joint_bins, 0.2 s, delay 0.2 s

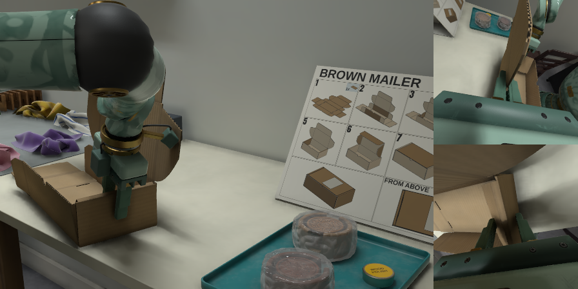R joints 105 30 -113 105 113 -62 79, 462 -61 839, -4 31 -95, 14 -94 -31, 40. L joints 56 44 -31 96 136 -93 -15, 529 162 985, 5 -86 -50, -98 -14 15, 3. Torso joints 256. Base. Camera 220 -890 1196, 46 84 -28, 88 -47 0

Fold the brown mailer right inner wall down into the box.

132 121 123 127 127 122 138 66 128 128 128 128 128 128 128 0 128 128 128 128
